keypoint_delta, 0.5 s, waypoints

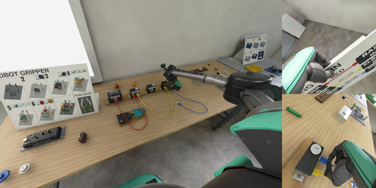R 247 507 580, -12 99 8, 93 8 36, 0, tips 17 39 107, 19 52 108, 6 44 66, -10 42 59, -21 40 54. L -604 154 -254, 15 99 -1, 98 -15 -8, 0, tips 14 -39 125, 19 -51 126, 4 -52 125, -14 -51 122, -27 -53 109. Base. Camera 534, 2 69 72, 100 -3 0

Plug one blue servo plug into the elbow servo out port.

R499500503499500500499500500t501506497i501494496m500500499r500501498l500501499 L500499501501500498501500498t501481493i500516493m500503499r501501500l501500500 B500500500
